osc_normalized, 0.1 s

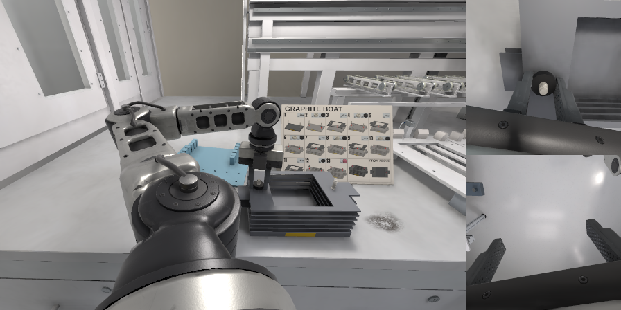R 160 -554 1023, 0 0 -100, 0 100 0, 110. L 232 497 934, 0 0 -100, 90 -43 0, 29. Base. Head 77 28. Camera 61 89 1259, 20 86 -47, 97 -23 0

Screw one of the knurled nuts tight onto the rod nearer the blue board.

[0.000, 0.000, 0.000, 0.000, 0.000, 0.000, -1.00, 0.000, 0.000, 0.000, 0.000, 0.001, -0.017, 1.00, 0.000, 0.000, 0.000, 0.000, 0.000]
